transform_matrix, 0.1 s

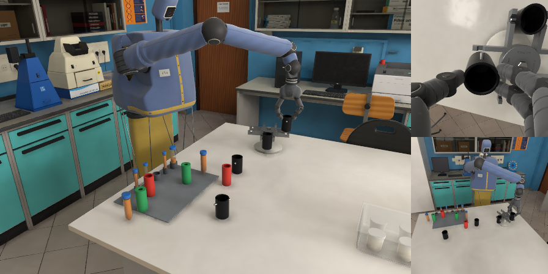R 749 345 1104, -1 -1 -100, -82 -57 2, 44, tips 0 -32 176, 15 34 178, -15 34 178. Base. Camera 1724 -1063 1666, -71 59 -38, 65 76 -2
matrix: 0.565 -0.825 -0.015 0.749 -0.825 -0.565 -0.011 0.345 0.000 0.018 -1.000 1.104; gripper: 0.044; thumb: 0.000 -0.032 0.176; index: 0.015 0.034 0.178; middle: -0.015 0.034 0.178
base: 0.000 0.000 0.000

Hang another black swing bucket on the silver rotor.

matrix: 0.565 -0.825 -0.015 0.748 -0.825 -0.565 -0.010 0.345 0.000 0.018 -1.000 1.083; gripper: 0.029; thumb: 0.000 -0.008 0.168; index: 0.015 0.014 0.173; middle: -0.015 0.013 0.173
